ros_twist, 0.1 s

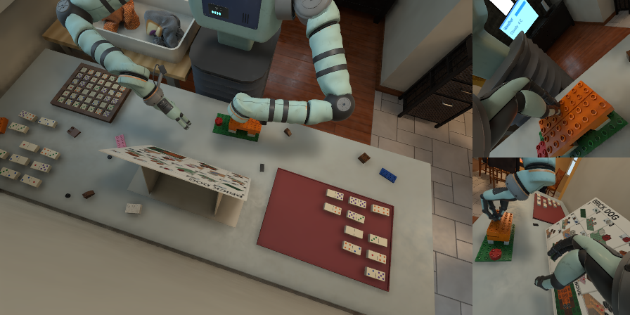R 403 -68 898, -27 16 -95, 52 85 -1, 46, tips 12 10 104, 18 68 105, 4 69 105. L 265 130 823, 0 0 -100, 99 11 0, 0, tips 12 -35 105, 17 -42 105, 4 -41 106. Base. Camera 777 199 1597, -39 -6 -92, -30 95 6

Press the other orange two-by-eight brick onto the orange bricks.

right_twist: {linear: {x: 0.000, y: 0.000, z: 0.000}, angular: {x: 0.00, y: 0.00, z: 0.00}}
right_gripper: {position: 0.046}
right_thumb: {thumb_x: 0.000, thumb_y: 0.000, thumb_z: 0.000}
right_index: {index_x: 0.000, index_y: 0.000, index_z: 0.000}
right_middle: {middle_x: 0.000, middle_y: 0.000, middle_z: 0.000}
left_twist: {linear: {x: 0.001, y: -0.002, z: -0.016}, angular: {x: 0.00, y: 0.00, z: 0.00}}
left_gripper: {position: 0.001}
left_thumb: {thumb_x: 0.000, thumb_y: 0.000, thumb_z: 0.000}
left_index: {index_x: 0.000, index_y: 0.000, index_z: 0.000}
left_middle: {middle_x: 0.000, middle_y: 0.000, middle_z: 0.000}
cmd_vel: {linear: {x: 0.000, y: 0.000}, angular: {z: 0.00}}
